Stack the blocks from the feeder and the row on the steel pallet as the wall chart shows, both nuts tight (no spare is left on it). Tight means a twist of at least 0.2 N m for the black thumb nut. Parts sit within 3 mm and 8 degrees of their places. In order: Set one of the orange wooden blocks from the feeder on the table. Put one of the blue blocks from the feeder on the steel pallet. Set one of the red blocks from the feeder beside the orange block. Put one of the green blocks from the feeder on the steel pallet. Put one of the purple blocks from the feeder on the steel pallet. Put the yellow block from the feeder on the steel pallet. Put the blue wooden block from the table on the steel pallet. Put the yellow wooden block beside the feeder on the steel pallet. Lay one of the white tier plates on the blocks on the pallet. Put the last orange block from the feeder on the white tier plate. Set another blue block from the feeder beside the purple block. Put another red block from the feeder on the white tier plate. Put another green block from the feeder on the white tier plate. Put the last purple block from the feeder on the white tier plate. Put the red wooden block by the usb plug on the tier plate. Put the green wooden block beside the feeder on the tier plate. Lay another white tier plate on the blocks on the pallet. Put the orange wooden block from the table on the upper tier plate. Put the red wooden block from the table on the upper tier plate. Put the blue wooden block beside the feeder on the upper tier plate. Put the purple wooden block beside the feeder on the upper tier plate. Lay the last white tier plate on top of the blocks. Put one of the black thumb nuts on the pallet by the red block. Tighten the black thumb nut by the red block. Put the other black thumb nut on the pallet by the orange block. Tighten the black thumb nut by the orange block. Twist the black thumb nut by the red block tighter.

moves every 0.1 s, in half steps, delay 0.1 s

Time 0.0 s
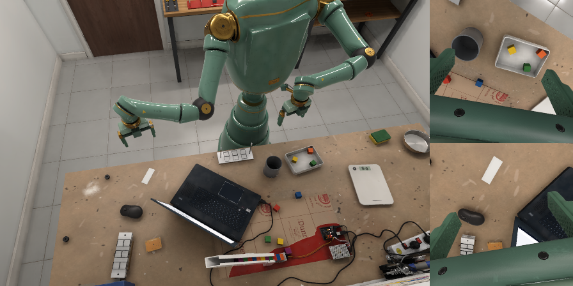C558 R419744405500600500591500541110e487707419 L585744431501600500591499540110e649684464

hold
Re506484487
Re515458470
R502498501e518438460
Re515428461
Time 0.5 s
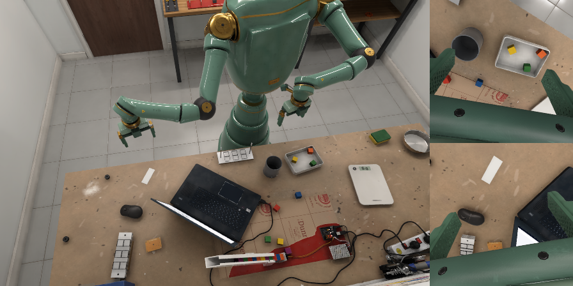C558 R419744405500600500591500541110e488704416 L585744431501600500591499540110e649684464

Re511424465
R499498502e506420470
Re497418474
Re495416479
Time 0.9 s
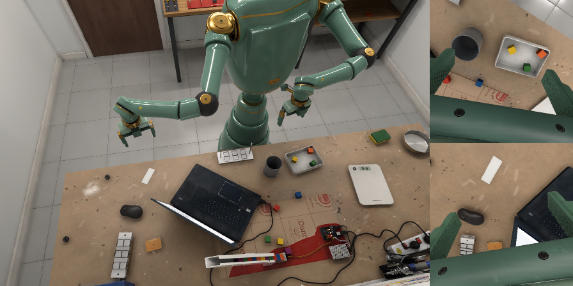C558 R419744405500600500591500541110e491688409 L585744431501600500591499540110e649684464

Re489414486
R502496501e486418493 L504496502
R517484493500498500500e503438495 L517488506
R534470486500496500500e530458493 L535476511
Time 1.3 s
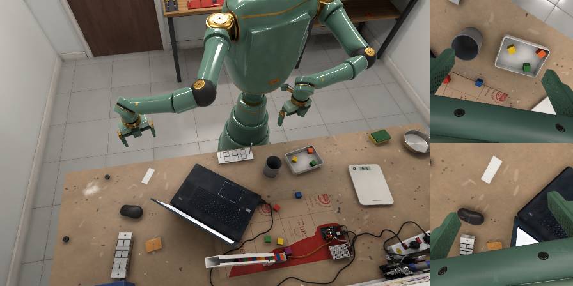C558 R419743405500600500591500541110e488670405 L586744431501600500591499540110e650684464

R556454477502494501500 L558460518
R573440469502494501500 L577444525
R581432467500492500500 L586436525
R582430469500492500500 L586438525
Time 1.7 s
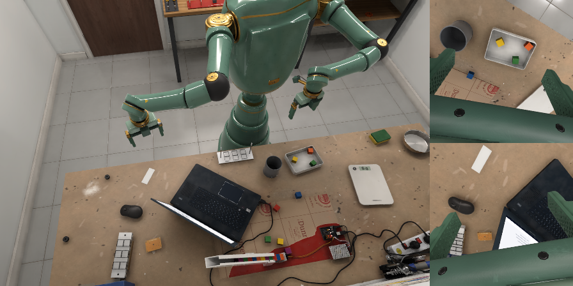C558 R432733400500600500589500545110e499661404 L599734435500600500591500540110e660678469

R580430468500492500500 L586438525e566460557
R579430466501492498500 L590434526e561458561
R579430467501490498500 L590436526e558458567
R579430470501490498500 L590438526e549462567
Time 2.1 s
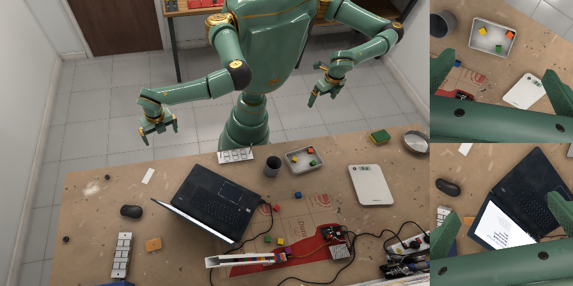C558 R449718393499600500586501550110e517651406 L617721441500600500591500540110e674669481

R579430472501492498500 L588436526
R578428474501492498500 L588436526
R580426475501492498500 L587436527
R581426476501492498500 L585436527
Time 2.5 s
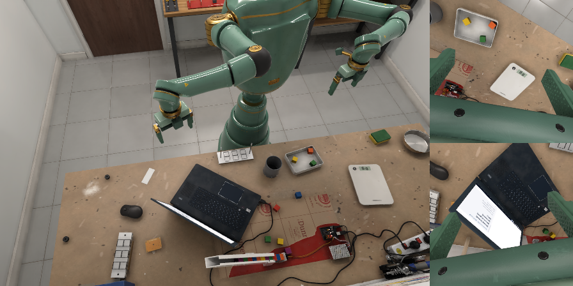C558 R465703387499600500583500556110e531642412 L635708446500600500591500540110e684661496

R583428476500490500500e548456542 L581438525
R584428479500490500500e546450547 L578442523
R582428487501492498500e540454549 L566452519
R581426493501492498500 L550462516
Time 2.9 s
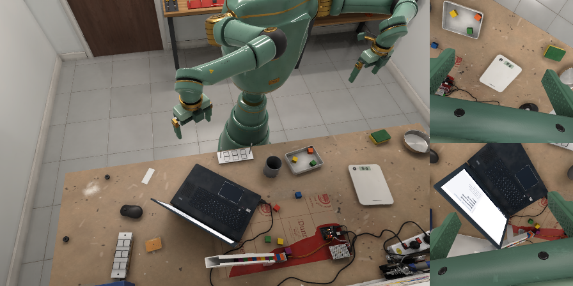C558 R483688382499600500579501561110e542633421 L652695451500600500591500540110e689655511

R580428501501492498500 L530478508
R578428510501492498500e532460556
R571434515501492498500e507418577
R565436517501492498500e482392591
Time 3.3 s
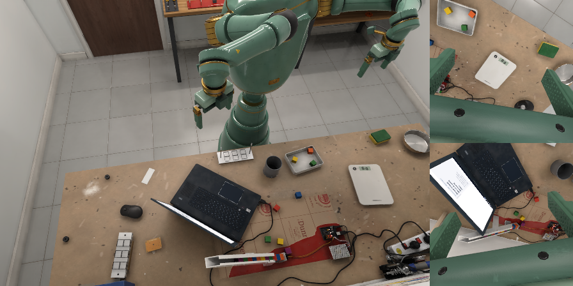C558 R500673383499600500576500565110e550625432 L658692452501600500591499540110e690653515

R564432520498492499500e470398592
R566430524498492499500e469422585
R573428529501492498500e470438579
R574428535501492498500e471450573
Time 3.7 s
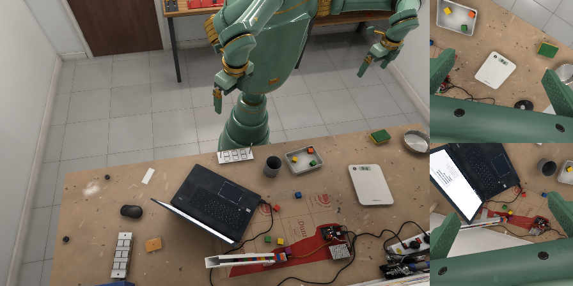C558 R514658388499600499572501570110e545605451 L657692453501600500591499540110e690653515

R573430538501492498500e474460565
R566434537501492498500e478472554
R557444533503492499500e483482539
R545456527503494499500e487488527
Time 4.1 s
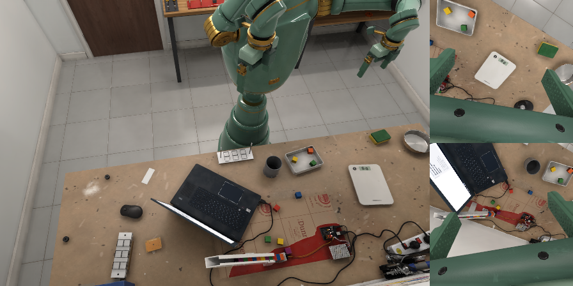C558 R529644396499600499568501574110e540597466 L657692453501600500591499540110e690653515

R530472517e492492516
R514488507
R504498502501498498500
hold
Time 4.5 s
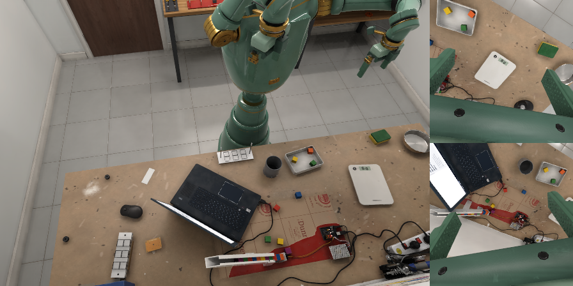C558 R534639399499600500566501575110e539595470 L657692453501600500591499540110e690653515

hold
B500501498
B501502490
B501505479
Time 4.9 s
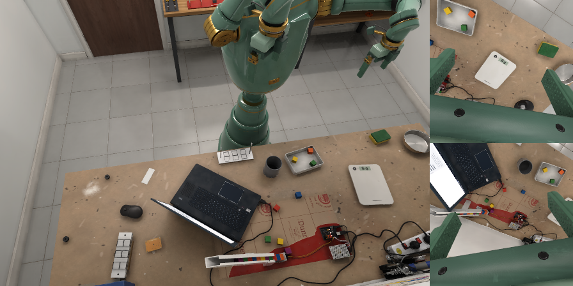C558 R534639399500600500566500575110e539595470 L657692452501600500592499540110e690653515

R498500499 B502508467
B503511456
B504514446
B504516438
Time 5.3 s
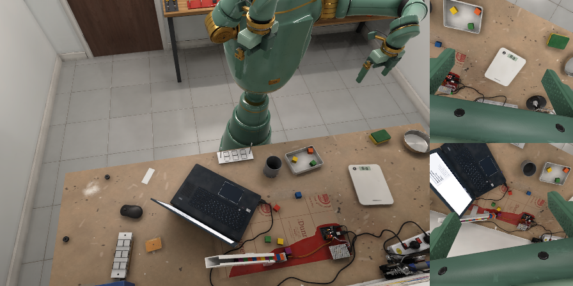C558 R525639402500600500573500568110e538595472 L654692442501600500595499530110e693653503

B505517430
B506518425
B506520421
B506520420
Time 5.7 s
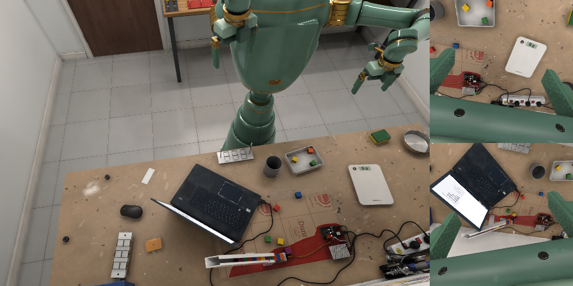C558 R511639412500600500586500551110e538595477 L645692424501600500600499510110e695653477

B506520420
B506519423
B505518427
B505516434
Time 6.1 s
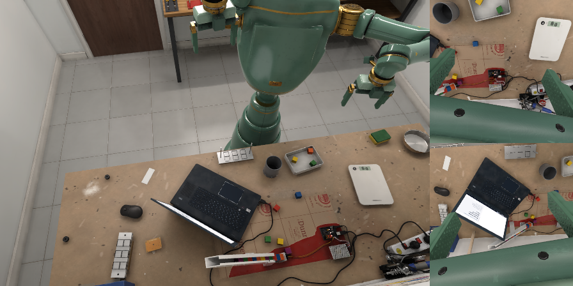C558 R497639426500600500595500530110e538595483 L631692406501600500599499486110e692653446

B504515441
B503512450
B503509461
B502507472
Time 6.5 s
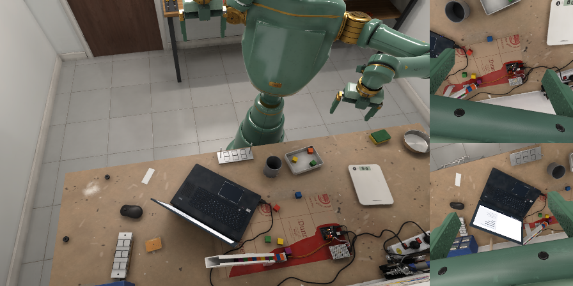C558 R490639437500600500599500514110e540595487 L618692396501600500595499470110e684653424

B501504484
B500502492
B499502491
B497504481
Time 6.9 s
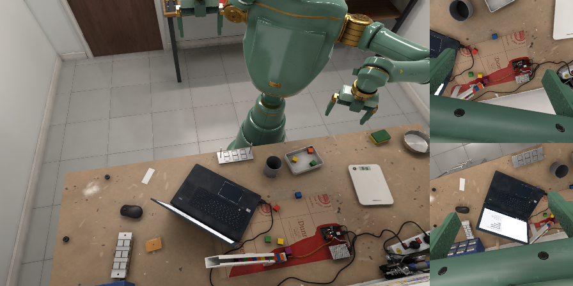C558 R488639441500600500600500509110e540595489 L614692394501600500594499466110e681653417

B496507468
B495510457
B494512447
B493513439
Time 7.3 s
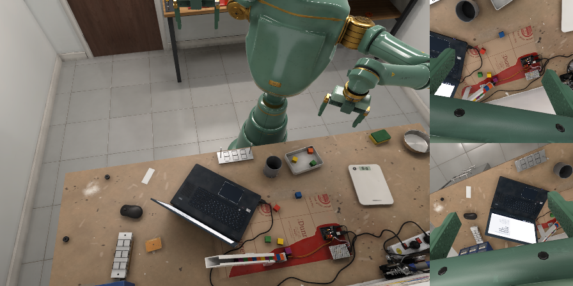C558 R485639451500600500600500499110e542595493 L606692392501600500590499456110e676653409

B492515432
B492517425
B491517422
B491517421
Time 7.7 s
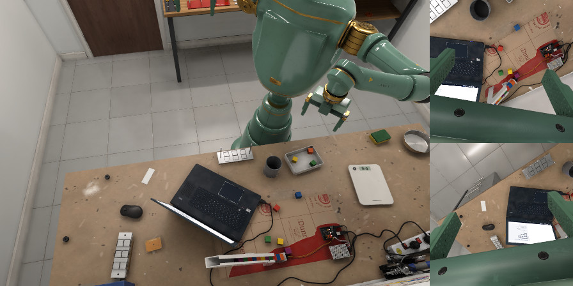C558 R483639473500600500598500478110e547595502 L589692390501600499579499439110e661653393

B491518419
B492518422
B492517426
B492516429
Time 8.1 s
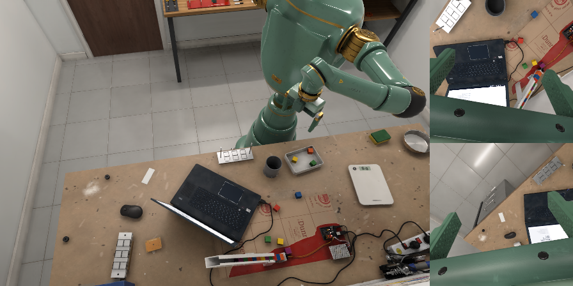C558 R486639498500600500590500456110e554595511 L569692393501600499563499422110e641653379

B493514437
B494512445
B495509456
B496507466
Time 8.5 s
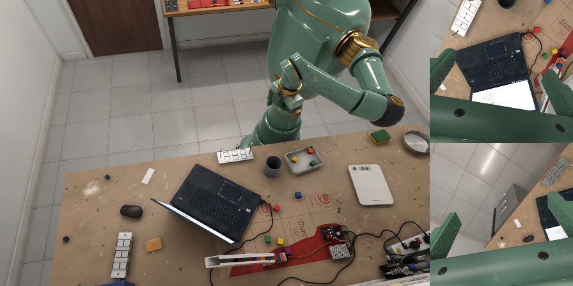C558 R492639516500600500581500441110e562595517 L555692397500600499548499412110e622653371

B497505478
B498503489
hold
hold
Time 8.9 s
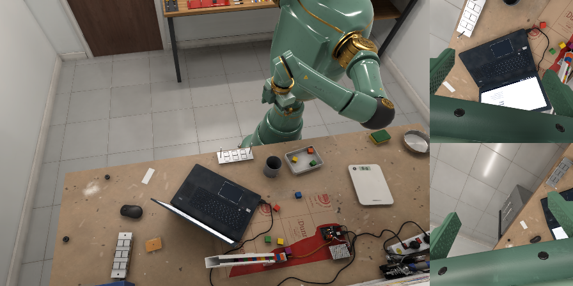C558 R494639521500600500577500437110e565595519 L551692399500600499543499410110e614653369

hold
hold
hold
hold
R502502501 L500502500
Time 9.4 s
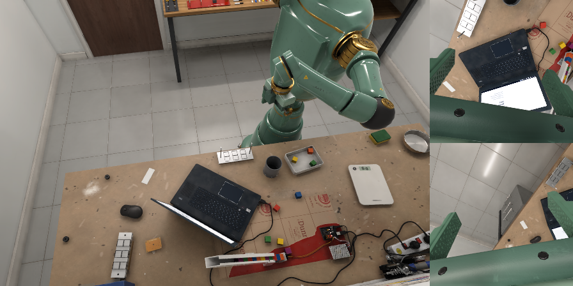C558 R494639521500600500577500437110e566595519 L551692399500600499543499410110e615653369

R500508500e500508500 L500508500e500504500
R500516500e499516502 L500516500e502508501
R500522500e499524502 L502522501e503516499
R500528500e499528502 L500528500e501524498
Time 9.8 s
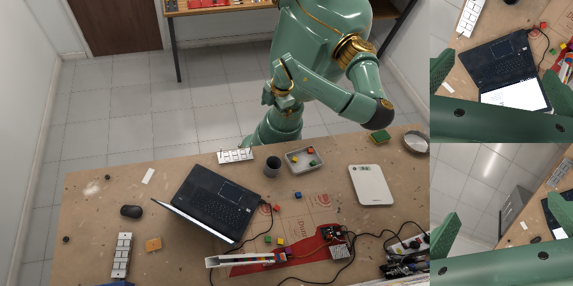C558 R494641521500600500577500437110e565597518 L551694399500600499543499410110e615654369

R500536500e498536499 L500536500e499532497
R500542500e499540497 L500542500e499536497
R500548500e499542497 L499548502e499540497
R498558499501500498500e496546494 L499554502e499544497
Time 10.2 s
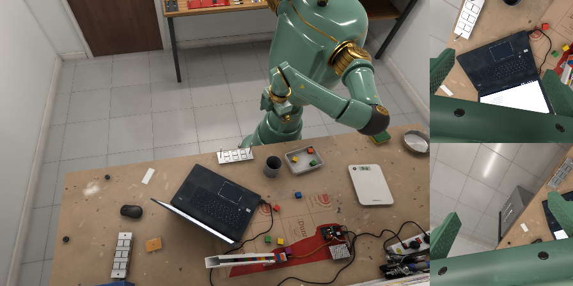C558 R494650521500600500577500437110e565604518 L551703399500600499543499410110e615660368

R494558499e490546493 L500550500e500544496
R492550498501500498500e489544495 L500542500e499540497
R493546496501500498500e488544496 L502540501e497540496
R491548496501500498500e487546496 L502542501e497542496
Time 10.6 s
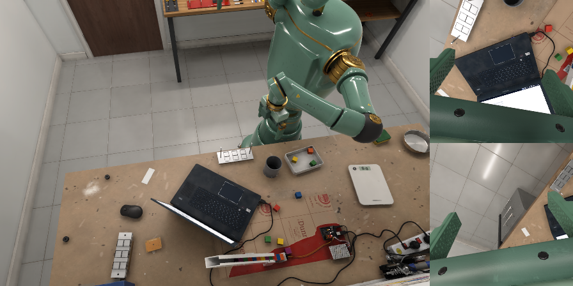C558 R493662521501600501577500437110e564614517 L551713399500600499543499410110e615669367

R491550496501500498500e485546495 L500540500e497540496
R489552495502500496500e484548492 L500542500e496542496
R489554495502500496500e482548491 L500546500501500498500e496544496
R488556496502500496500e482546491 L500546500e496542496
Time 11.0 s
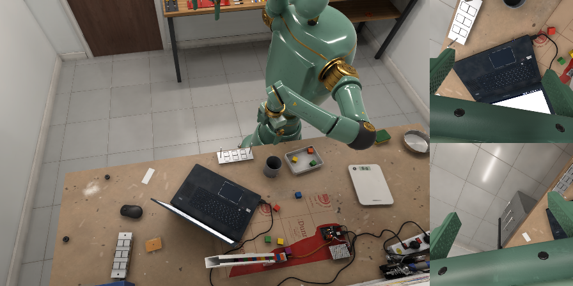C558 R490673519503600502577499437110e561624516 L551722399500600499543499410110e614678366

R488556496e482546491 L502544501e496542496
R489550495501500498500e483544494 L500538500e498540495
R489548495502500496500e483546494 L500538500e496540496
R487554494502500496500e479548492 L500542500e496542494
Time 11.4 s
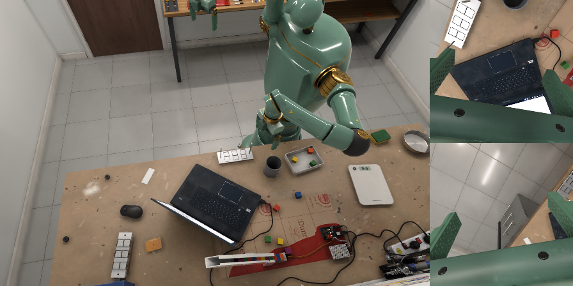C558 R488684518505600503577498437110e557633514 L551732399501600500543499410110e613687365

R487556496502500496500e480548490 L500542500e496544494
R486560493502500496500e478550489 L502546501e496546494
R487556494502500496500e478548489 L502542501e496544494
R487554494502500496500e478548491 L502540501e495542493
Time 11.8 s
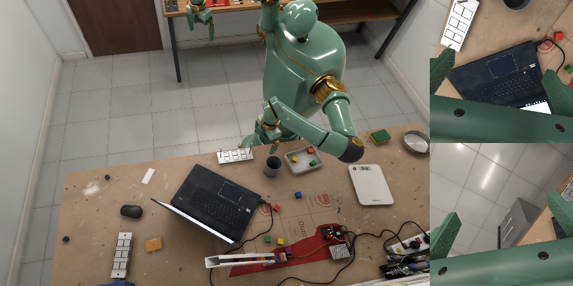C558 R485697517508600504577496437110e553644512 L551741399501600499543499410110e613697364

R485556495502500496500e476548490 L499540502e495542493
R485558495502500496500e474550489 L500544500e495544493
R486558493503500495500e475550488 L500544500e495544493
R486556493e476548490 L500540500e495542493
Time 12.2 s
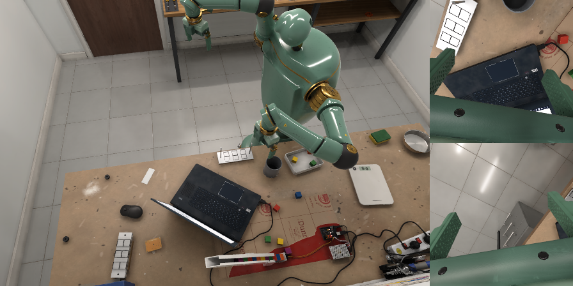C558 R481709516511599506577495437110e548654510 L551750399501600500543499410110e612706363

R486558493502500496500e474550489 L500540500e495544493
R486560493503500495500e474552489 L502542501e495546493
R482564491503500495500e470554488 L502544501e495546493
R482566491503500495500e469554487 L500548500e493548492
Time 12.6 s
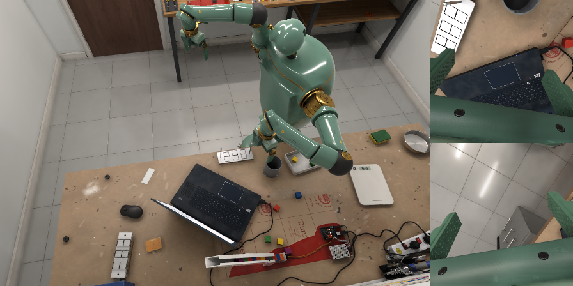C558 R478722514515599508577493436110e543665507 L551759399501600499543499410110e611715361

R483562494503500495500e471552486 L500544500e493546492
R485556495503500495500e475548488 L502538501e493542492
R486558493502500496500e472548488 L502538501e495542493
R484562492501500494500e470552488 L501540503e493544492
